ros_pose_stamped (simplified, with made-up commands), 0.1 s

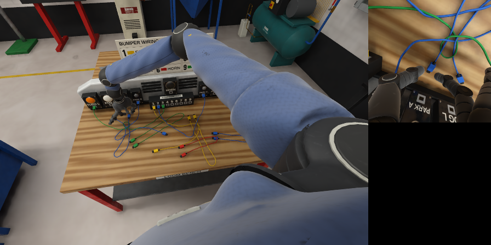R 927 -78 913, 23 -8 -97, 0 100 -9, 76, tips 0 -24 176, 15 126 155, -15 22 178. Base. Head -30 53. Camera 124 -42 1753, 52 -31 -80, -51 -86 0
pose: {position: {x: 0.9272, y: -0.0784, z: 0.9127}, orientation: {x: -0.007, y: 0.993, z: -0.043, w: 0.114}}
gripper: {position: 0.0759}
thumb: {thumb_x: 0.0000, thumb_y: -0.0240, thumb_z: 0.1762}
index: {index_x: 0.0152, index_y: 0.1263, index_z: 0.1552}
middle: {middle_x: -0.0152, middle_y: 0.0225, middle_z: 0.1779}
base: {forward: 0.0000, left: 0.0000, turn_left: 0.000}
head: {pan: -0.532, tilt: 0.918}

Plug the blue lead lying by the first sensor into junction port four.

pose: {position: {x: 0.9263, y: -0.0747, z: 0.9062}, orientation: {x: -0.008, y: 0.993, z: -0.043, w: 0.114}}
gripper: {position: 0.0757}
thumb: {thumb_x: 0.0000, thumb_y: -0.0238, thumb_z: 0.1762}
middle: {middle_x: -0.0152, middle_y: 0.0231, middle_z: 0.1775}
